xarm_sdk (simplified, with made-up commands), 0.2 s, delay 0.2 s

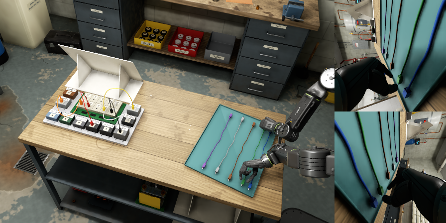R 524 -179 34, 0 -71 -71, 100 -1 0, 9, tips 13 24 104, 13 55 105, 5 37 62, -8 33 55, -18 33 50. L 525 176 34, 1 71 -71, -100 2 0, 10, tips 13 -24 104, 13 -55 105, 5 -37 62, -8 -34 55, -18 -33 49. Base. Camera 565 958 1214, 29 -61 -74, -88 -47 5
right.set_servo_cartesian([523.8, -179.4, 34.1, 179.8, 45.0, 89.5])
right.set_gripper_position(97)
right.move_thumb(13.0, 23.9, 104.4)
right.move_index(12.9, 54.7, 105.4)
right.move_middle(5.4, 36.6, 62.3)
right.move_ring(-8.0, 33.2, 54.9)
right.move_little(-18.1, 32.9, 50.3)
left.set_servo_cartesian([525.4, 176.0, 33.9, 179.9, 45.1, -91.0])
left.set_gripper_position(104)
left.move_thumb(12.7, -23.5, 104.2)
left.move_index(12.6, -55.0, 105.1)
left.move_middle(5.1, -37.1, 62.2)
left.move_ring(-8.2, -33.7, 55.2)
left.move_little(-18.2, -33.1, 49.5)
base.move(0.0, 0.0, 0.0)

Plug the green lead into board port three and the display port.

right.set_servo_cartesian([523.9, -180.3, 21.4, 179.8, 44.9, 89.5])
right.set_gripper_position(104)
right.move_thumb(13.2, 23.3, 104.8)
right.move_index(12.7, 55.0, 105.4)
right.move_middle(5.6, 36.6, 62.8)
right.move_little(-17.2, 32.7, 49.8)
left.set_servo_cartesian([526.4, 177.1, 21.8, 180.0, 45.1, -91.2])
left.set_gripper_position(102)
left.move_thumb(12.7, -23.4, 104.2)
left.move_index(13.1, -54.7, 105.2)
left.move_middle(5.0, -37.0, 62.2)
left.move_ring(-8.2, -33.9, 54.4)
left.move_little(-18.1, -33.0, 49.0)
base.move(0.1, 0.0, 0.0)
